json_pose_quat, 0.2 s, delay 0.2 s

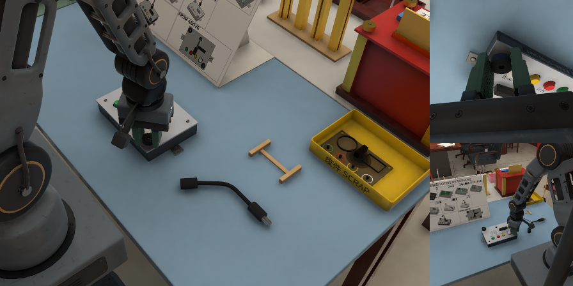R 353 82 59, 0 1 -100, -65 76 0, 25. Base. Camera 10 -482 787, 45 48 -75, 76 -65 4
{"arm": {"position": [0.353, 0.082, 0.059], "rotation": [0.001, -0.347, 0.938, 0.003], "gripper": 0.025}, "base": [0.000, 0.000, 0.000]}

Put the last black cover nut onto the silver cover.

{"arm": {"position": [0.353, 0.082, 0.058], "rotation": [-0.001, -0.347, 0.938, 0.001], "gripper": 0.036}}
